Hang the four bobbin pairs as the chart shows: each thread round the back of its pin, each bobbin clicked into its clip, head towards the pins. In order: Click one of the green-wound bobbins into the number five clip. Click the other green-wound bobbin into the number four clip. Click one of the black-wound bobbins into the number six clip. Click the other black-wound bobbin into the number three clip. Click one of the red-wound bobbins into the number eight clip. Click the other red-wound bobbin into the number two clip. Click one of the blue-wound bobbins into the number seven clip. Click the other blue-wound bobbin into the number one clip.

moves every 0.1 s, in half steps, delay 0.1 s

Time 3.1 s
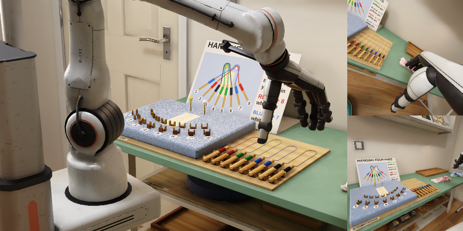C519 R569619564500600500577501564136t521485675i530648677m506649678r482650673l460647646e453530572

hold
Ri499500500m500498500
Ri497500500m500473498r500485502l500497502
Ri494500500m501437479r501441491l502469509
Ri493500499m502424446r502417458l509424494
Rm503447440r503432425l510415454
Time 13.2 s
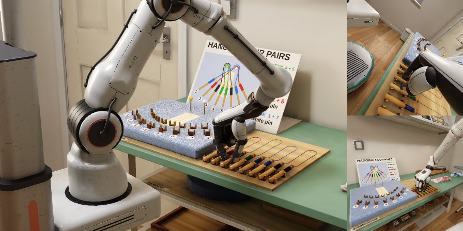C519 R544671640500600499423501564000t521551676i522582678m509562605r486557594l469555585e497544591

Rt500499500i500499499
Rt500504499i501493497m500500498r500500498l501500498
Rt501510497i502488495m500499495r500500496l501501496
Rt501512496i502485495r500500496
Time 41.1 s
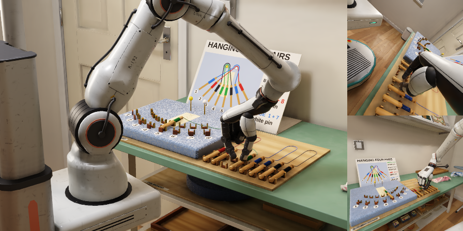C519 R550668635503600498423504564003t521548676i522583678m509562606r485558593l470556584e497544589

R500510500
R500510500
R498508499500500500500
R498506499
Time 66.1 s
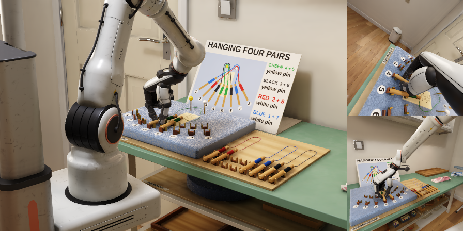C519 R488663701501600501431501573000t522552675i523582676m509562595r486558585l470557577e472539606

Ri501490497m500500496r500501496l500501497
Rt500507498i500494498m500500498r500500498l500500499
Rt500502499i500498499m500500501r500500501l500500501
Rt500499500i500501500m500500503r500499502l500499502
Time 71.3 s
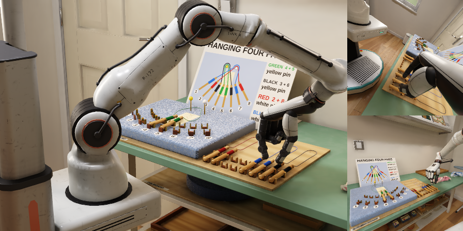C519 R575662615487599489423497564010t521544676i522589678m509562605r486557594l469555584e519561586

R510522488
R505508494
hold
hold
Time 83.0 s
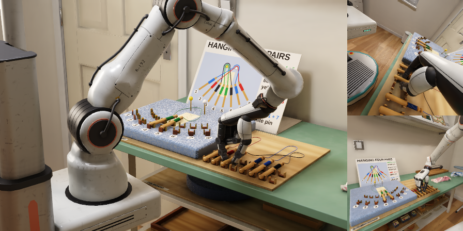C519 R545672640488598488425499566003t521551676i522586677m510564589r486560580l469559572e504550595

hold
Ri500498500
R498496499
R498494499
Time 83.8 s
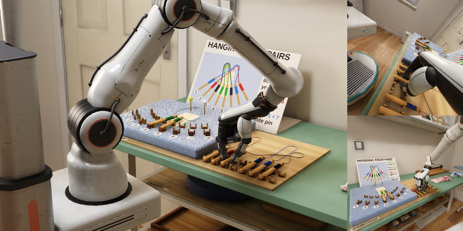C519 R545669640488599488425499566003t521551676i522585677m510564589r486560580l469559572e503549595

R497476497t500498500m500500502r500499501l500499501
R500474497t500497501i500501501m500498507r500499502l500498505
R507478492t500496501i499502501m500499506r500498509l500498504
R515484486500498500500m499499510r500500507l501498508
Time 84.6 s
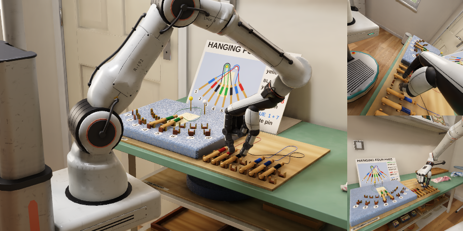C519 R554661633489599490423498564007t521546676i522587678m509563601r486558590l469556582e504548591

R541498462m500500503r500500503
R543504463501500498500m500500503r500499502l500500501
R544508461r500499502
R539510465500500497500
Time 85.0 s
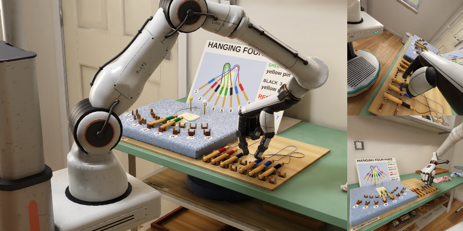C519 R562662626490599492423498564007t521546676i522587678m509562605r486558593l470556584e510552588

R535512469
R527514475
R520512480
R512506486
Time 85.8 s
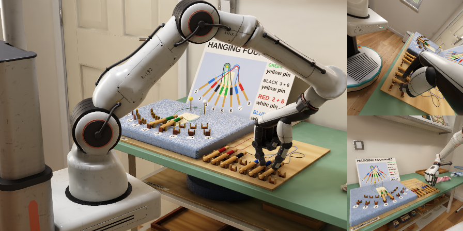C519 R571666619491599491423498564007t521546676i522587678m509562605r486557594l470556585e515556586

hold
hold
Rt500502500i500498500
Rt500503499i500497499
R498502499t500501500i500499500
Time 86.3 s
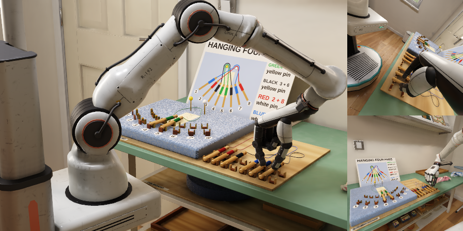C519 R571666619491599492423498564005t521548676i522585678m509562605r486557594l470556585e515556586

R498506499t500503499i500497499
R498508499t501508498i501493498m500500496r500500496l501500497
R497508500t500500501i500501501m500500501r500500501l501500500
R497508500t501500500i500501500m500499500r500500501
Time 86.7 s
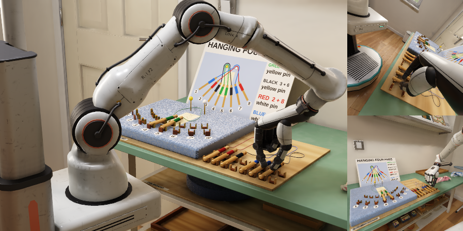C519 R571667619491599492423498564000t522553675i523581677m509562603r486557592l470556583e515557586

R498510499t499495502i499504502m500500502
R498510499
R498508499
R497506500
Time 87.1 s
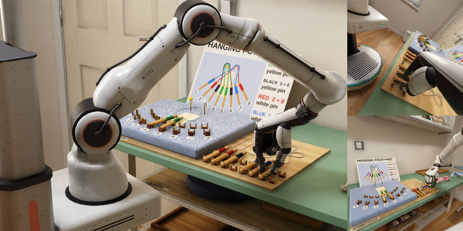C519 R571670619491599492423498564004t521548677i522585679m509562605r486557594l470556584e516558587

R497504500
R497504500
R498504499
hold
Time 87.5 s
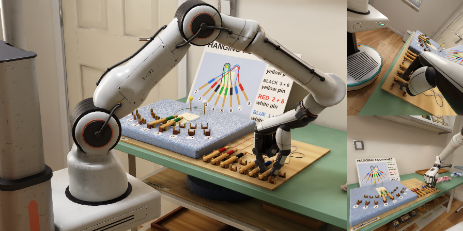C519 R571671619491599492423499564004t521548677i522585679m509562605r486557594l470556584e517558587

R498502499
hold
R497502500
hold
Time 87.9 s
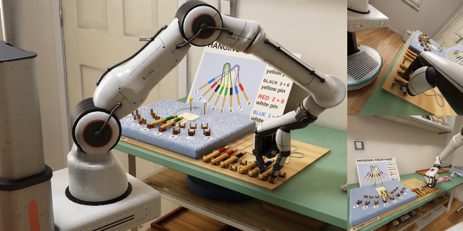C519 R571672619491599492423498564004t521548677i522584679m509562605r486557594l470556584e517558587

R498502499
Ri500501499
hold
hold
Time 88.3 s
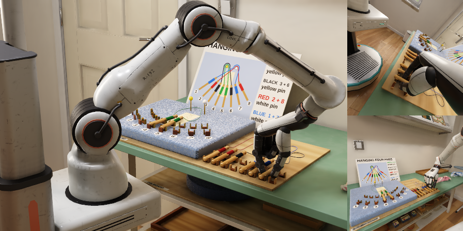C519 R571672619491599492423498564004t521548677i522584677m509562605r486557594l470556584e517558587

hold
Rt500503500i499503501
R498496499t500507500
hold
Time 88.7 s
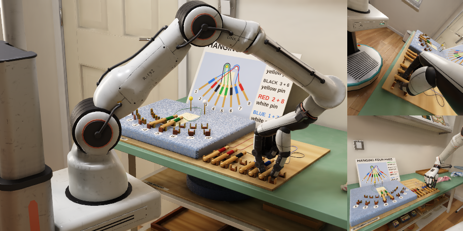C519 R571672619491599492423499564001t521552677i522585678m509562605r486557594l470556584e517558587

Rt501507499i500502500
Rt501504498i501496499
Rt501509496i502490497m500499496r500500497l500500497
Rt501514495i502485495r500500496l500500496
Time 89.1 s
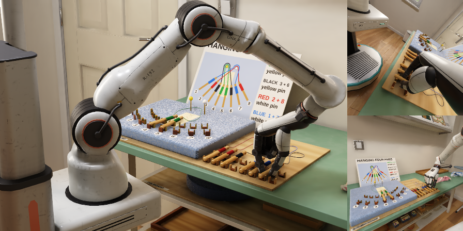C519 R571672619491599492423498564000t521554676i523584678m509562603r486557592l470556583e517558587

Rm500500495r500500496
Rm500500495r500500496l501501496
Ri502487496r500500496
Rm500500496r500501496l501501497
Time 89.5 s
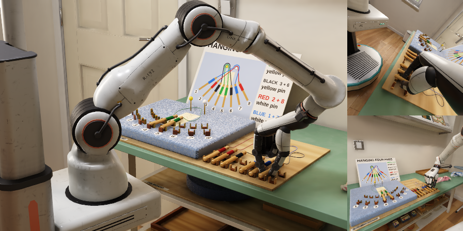C519 R571672619491599492423499564000t521554676i522584677m509562598r486557587l470557578e517558587

Rm500500496r500501496l500501497
hold
Rm500500496r499501496l500501497
hold
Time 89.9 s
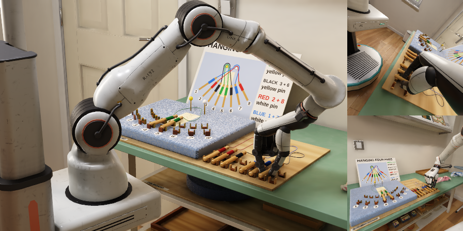C519 R571672619491599492423499564000t521554676i522584677m510562594r486558583l470558575e517558587

Rm500501496r499501497l500501497
R500496500
R500494500m500501497r500502499l500501499
R498492499
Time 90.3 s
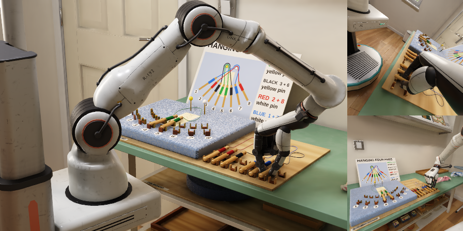C519 R571671619491599492423499564000t521554676i522584677m510563590r486559580l469559572e517558587

R497490500
R497486500r499502499
R499482502
R497478500
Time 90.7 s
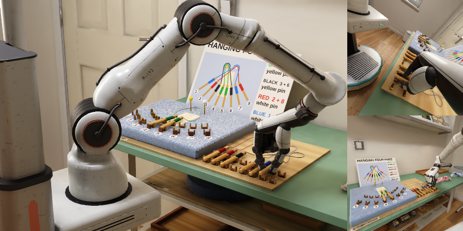C519 R571669619491599492423499564000t521554676i522584677m510564589r485561579l469560572e516557586

R497472500
R499468502
R500464503499498502500
R498448506
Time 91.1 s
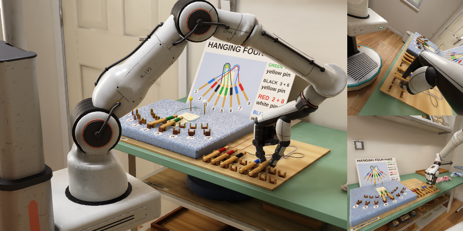C519 R571661620491599492422498563000t521554676i522584677m510564589r485561579l469560572e514555586

R496432510
R497424513
R497428516
R497430519
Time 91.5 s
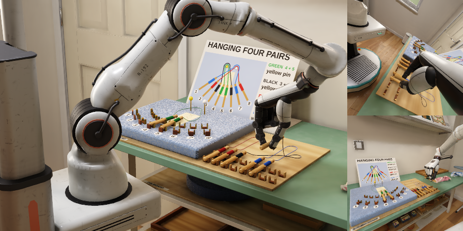C519 R571647622492599492422499563000t521554676i522584677m510564589r485561579l469560572e510552586

R496428520
R494428522498500499500
R493430523
R490432526
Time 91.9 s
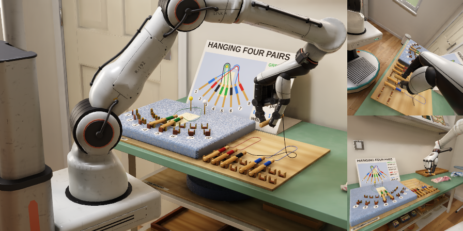C519 R570632627492599491422500563000t521554676i522584677m510564589r485561579l469560572e506549587

R488434526497498500500
R482436530
R477440533
R473444537500498500500
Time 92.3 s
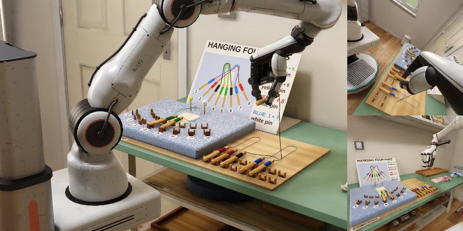C519 R566618634493599490422501562000t521554676i522584677m510564589r485561579l469560572e503547589

R467448541500496500500
R461452545500494500500
R456458547500494500500
R455464548502494501500
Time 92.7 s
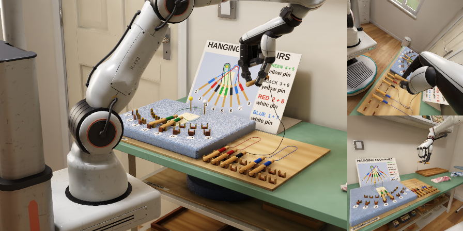C519 R559608643494599489419501559000t521554676i522584677m510564589r485561579l469560572e498545592

R455470548500492503500
R454476550502492501500
R454484553502492501500
R453494552500492500500
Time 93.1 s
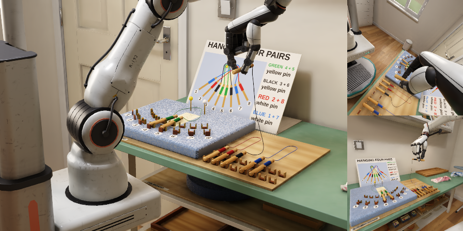C519 R548603656494599489416501553000t521554676i522584677m510564589r485561579l469560572e494544596

R453506552500492500500
R451520550502492501500
R452530546502492501500
R453538542502492501500
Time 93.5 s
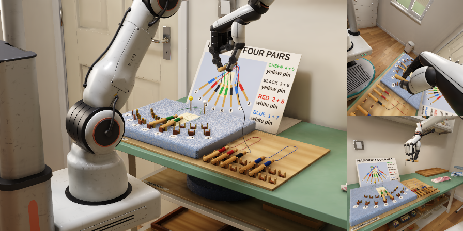C519 R538608667495599487412501548000t521554676i522584677m510564589r485561579l469560572e491543600

R455542540503492500500
R457544537503494500500
R456544536503494500500
R460546534503494500500
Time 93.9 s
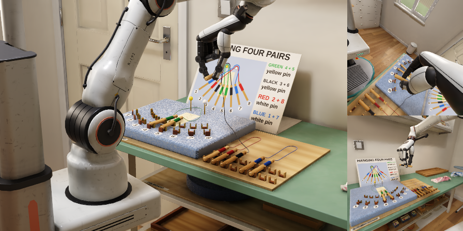C519 R529617675495599487410501544000t521554676i522584677m510564589r485561579l469560572e488544604

R463548534503494500500
R458550533504494501500
R457548529504494501500
R455548524503494500500t503513496i502486496
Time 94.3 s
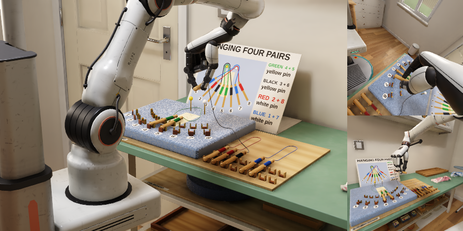C519 R519629683496599487408501539000t521554676i522584678m510564589r485561579l469560572e487545608

R455550524503494500500
R455552524503494500500
R458554521503496500500
R463558515503496500500
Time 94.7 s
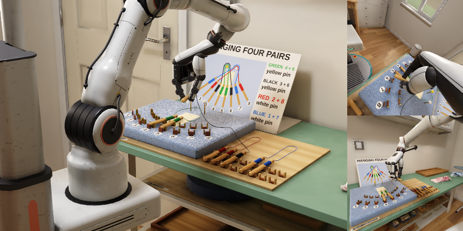C519 R510641688496599487406501535000t522554676i522583678m510564588r485561579l469560572e485546611

R469562508
R482558503
R493550499
R500536497
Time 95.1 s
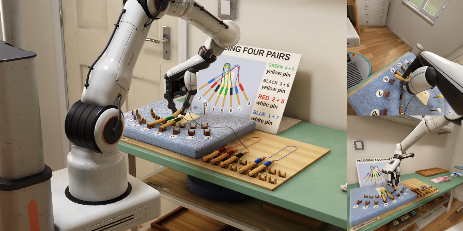C519 R507652690496599487406501534000t522554676i522583678m510564588r485561579l469560572e485548615

R501524496
hold
R500502497
hold
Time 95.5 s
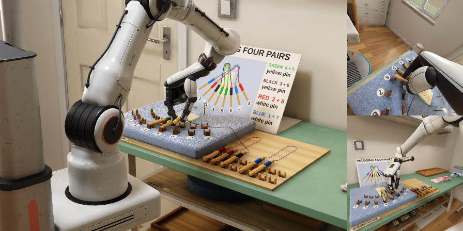C519 R507655690496599488406501534000t522554676i522583678m510564588r485561579l469560572e486548615

R500498497
hold
hold
hold
R501498496
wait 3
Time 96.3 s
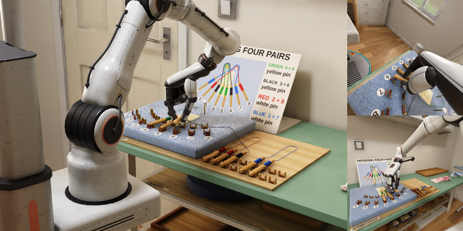C519 R507655689496599488406501534000t522554676i522583678m510564588r485561579l469560572e486548615

hold
R501504498504498498500
R503506497505498497500
R501506496507500498500
R500506497
R500508497
